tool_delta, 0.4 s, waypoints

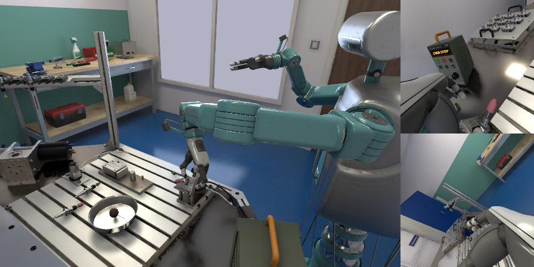R 181 163 988, -66 -5 -75, -72 32 61, 96, tips 15 -12 123, 21 106 124, 4 106 125. L -21 471 621, -26 96 -10, -62 -9 78, 39, tips 16 -9 114, 15 -83 115, 6 -43 74. Camera 1432, 1 44 90, 100 -2 0

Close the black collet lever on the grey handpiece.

R500499500 L505509463500500500498t498498499i500500501m500500500
